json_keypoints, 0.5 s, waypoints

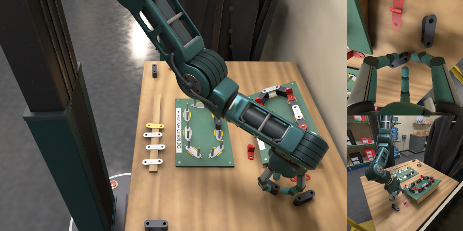R 482 -240 39, 0 0 -100, -25 -97 0, 34, tips 0 -25 152, 21 12 152, -22 13 153. Base. Camera 177 -681 752, 4 71 -70, 100 -5 1
{"arm": {"points": [482.3, -239.2, 159.4, 488.7, -213.6, 39.3, 475.2, -265.6, 39.5], "thumb": [0.0, -25.0, 152.0], "index": [21.5, 12.4, 152.3], "middle": [-22.3, 12.9, 152.6]}, "base": [0.0, 0.0, 0.000]}

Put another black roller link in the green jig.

{"arm": {"points": [484.4, -240.4, 139.5, 490.9, -213.7, 19.7, 477.3, -265.7, 19.4], "index": [21.8, 12.1, 152.3], "middle": [-22.5, 12.4, 152.7]}, "base": [0.1, 0.0, 0.000]}
